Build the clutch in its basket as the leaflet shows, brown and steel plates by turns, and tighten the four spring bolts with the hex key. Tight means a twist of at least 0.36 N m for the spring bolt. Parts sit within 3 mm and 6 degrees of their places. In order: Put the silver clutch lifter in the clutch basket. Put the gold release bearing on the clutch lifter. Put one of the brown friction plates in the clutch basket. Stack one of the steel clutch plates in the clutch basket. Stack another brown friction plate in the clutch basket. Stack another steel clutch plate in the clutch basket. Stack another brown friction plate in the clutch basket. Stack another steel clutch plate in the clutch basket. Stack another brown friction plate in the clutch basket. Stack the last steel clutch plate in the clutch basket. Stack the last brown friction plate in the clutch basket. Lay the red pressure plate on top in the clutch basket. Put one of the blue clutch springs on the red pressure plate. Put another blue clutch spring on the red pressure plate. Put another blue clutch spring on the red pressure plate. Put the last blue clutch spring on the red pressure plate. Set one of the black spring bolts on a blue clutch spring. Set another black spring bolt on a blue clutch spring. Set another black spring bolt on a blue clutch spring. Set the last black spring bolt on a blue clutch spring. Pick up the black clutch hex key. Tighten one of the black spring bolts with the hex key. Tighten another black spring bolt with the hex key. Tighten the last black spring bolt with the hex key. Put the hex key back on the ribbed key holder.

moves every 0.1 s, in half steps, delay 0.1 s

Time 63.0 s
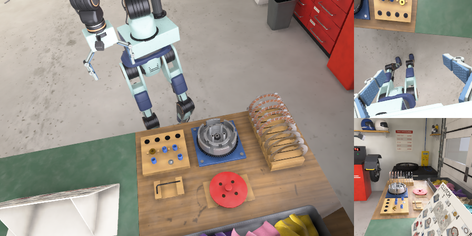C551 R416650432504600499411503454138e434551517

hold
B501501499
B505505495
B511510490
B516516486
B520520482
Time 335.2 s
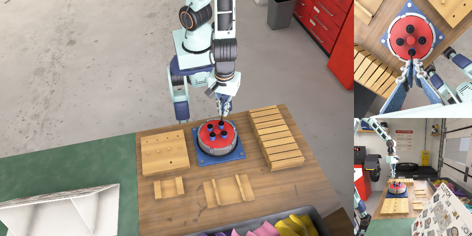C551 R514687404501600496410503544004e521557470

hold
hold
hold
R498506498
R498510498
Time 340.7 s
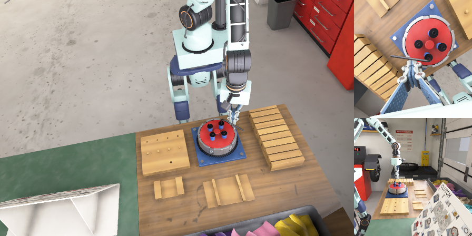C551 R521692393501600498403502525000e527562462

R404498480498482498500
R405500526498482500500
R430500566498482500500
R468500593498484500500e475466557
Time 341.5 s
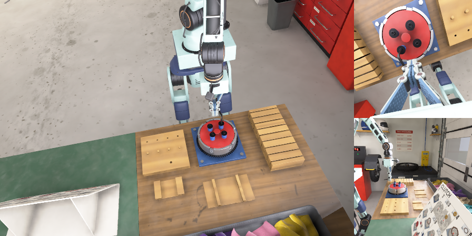C551 R509692408503600497400503499000e516556469

R581500448502484500500
R548500415500482500500
R500502404500482498500
R456502413500484498500
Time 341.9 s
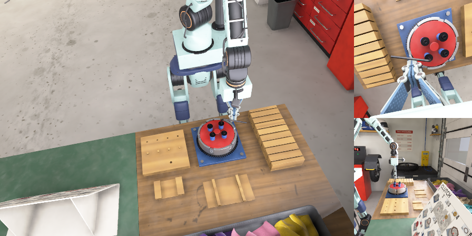C551 R524692395502600498401502485000e523560464

R419500448500484498500
R400500488498482500500
R411500538498482500500
R438498575498484500500
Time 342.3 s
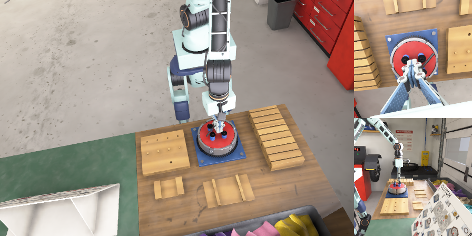C551 R507692387503600499404503473000e518563455

R484498594498484500500
R528500595500482500500
R570500568502482502500
R595500528502484502500
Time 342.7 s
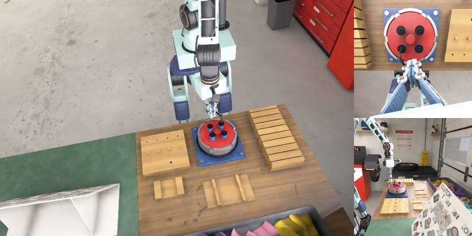C551 R507692405504600498408503460000e512556467

R595500476502484502500e542514487
R576500436502482500500e545526459
R532500409502482498500e527532443
R488500402500484498500
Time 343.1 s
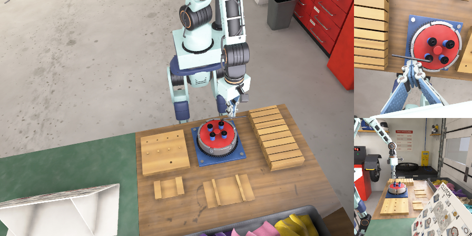C551 R525692398503600499414502449000e519558466

R442500421498484498500
R413500456498484498500
R404500506498484498500
R413500548498482500500
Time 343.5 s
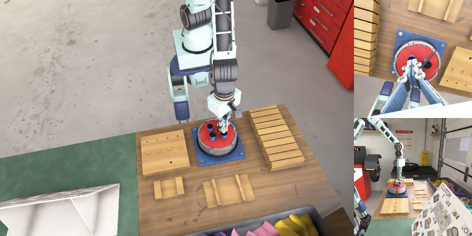C551 R512692384504600500421503439000e517563455

R450498583498482502500
R494498596500482502500
R542500585502484502500
R579502562502484500500
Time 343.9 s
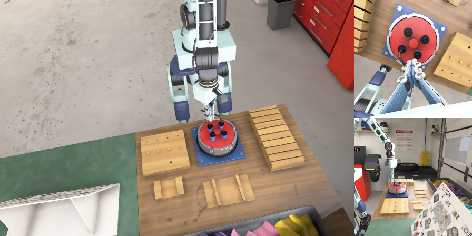C551 R506692402504600500430502428000e509557464

R596502514502482500500
R593502470502482500500
R564502428502484500500
R526500405500484500500
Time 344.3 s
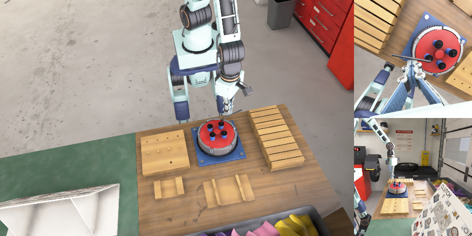C551 R525692402503600501440502420000e514556467

R474500405500482498500
R434502426500482498500e481522454
R407500468498484498500e468504481
R402498514498484500500
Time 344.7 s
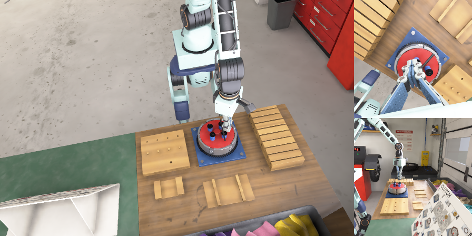C551 R518693384503600502451503413000e515563455

R423498558498482500500
R458500587498482500500
R506500596500484500500
R546498589500484502500
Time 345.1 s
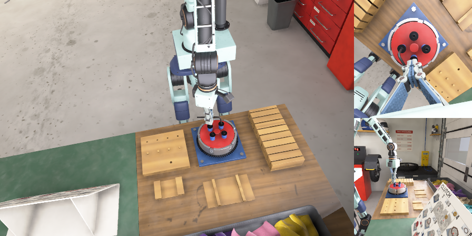C551 R505692398504600501463502407000e507558461

R583500552502482502500
R600502508502482500500
R589502460502484500500
R564500428502484500500
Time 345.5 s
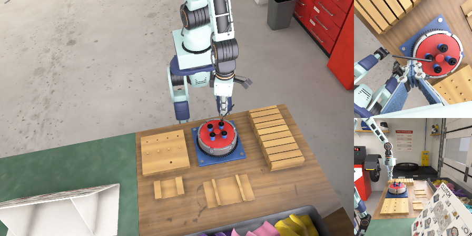C551 R524692406503600501476502403000e510555469

R520500406502482498500
R476502403500482498500
R440500423498484498500
R423498456498484500500
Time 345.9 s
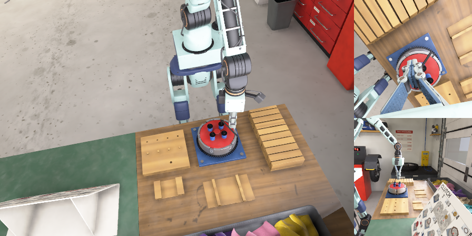C551 R526692387503600503489503401000e514562456

R424498492498482500500
R434500516498482500500
R451500527498484500500
R467500531500484500500
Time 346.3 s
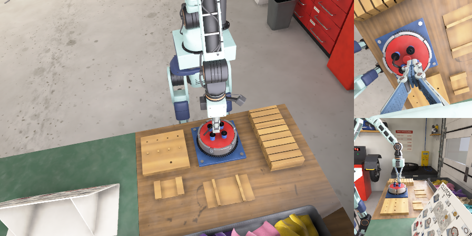C551 R511692386503600503501503400000e506562454

R479502532500482500500
R485500526500484502500
R492494510500490502500
R500486494
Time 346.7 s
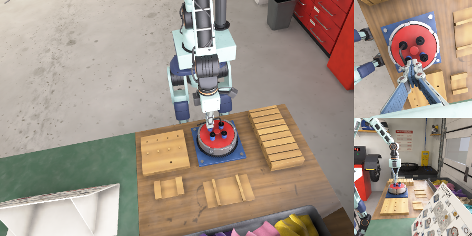C551 R507692392502600502513502401000e503559458

R502476490
R502470496502502498526
R508476508502502486500
R516490514505500474500
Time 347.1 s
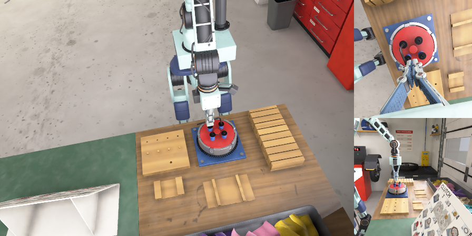C551 R508687391504600503514503401005e503558460

R520496518502500480500
R522498519
R518498514
R510500508
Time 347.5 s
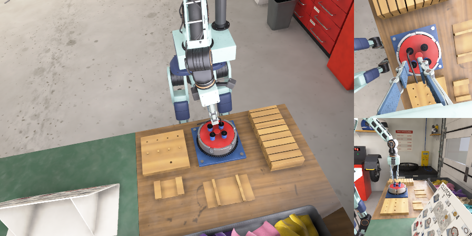C551 R512686395515599504514502401026e499557463

hold
hold
hold
R500510500502496498500
R502518498500492498500
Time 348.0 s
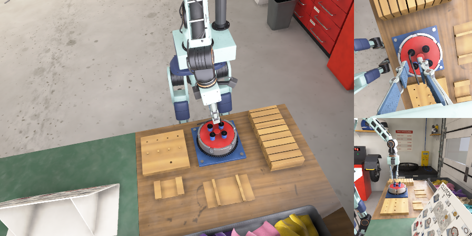C551 R513686396515599504514502401026e500557463

R502524498500494500500e506508484
R500522500
R500518500
R498512500500500500474
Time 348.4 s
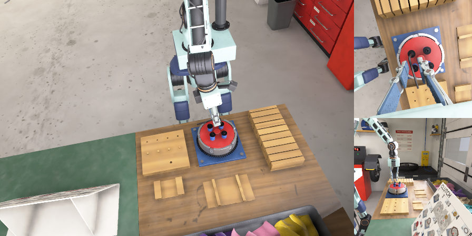C551 R513690396515599506518503402026e500558460

hold
hold
hold
hold
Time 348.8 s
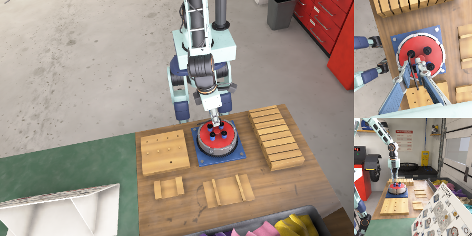C551 R513692396515599506518503402009e500559459

hold
hold
hold
R500500500500500502500
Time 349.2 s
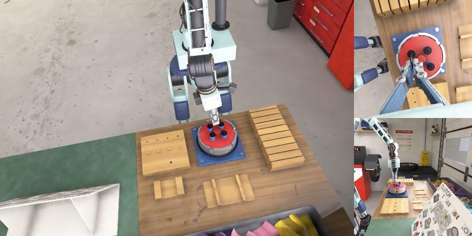C551 R513692396515599506518503402003e500559459

R504498500498500510500
R506498500496502516500
R506498502498516516500
R504500506500532512500
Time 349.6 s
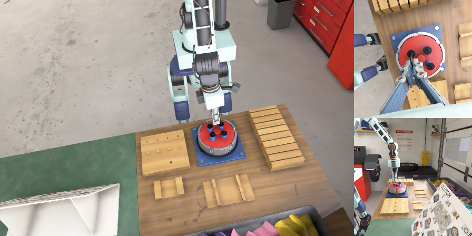C551 R514692396508600504517503402003e503558460

R502500510500554506500
R502502514500572502500
R504502514500576500500
R504502512500576498500
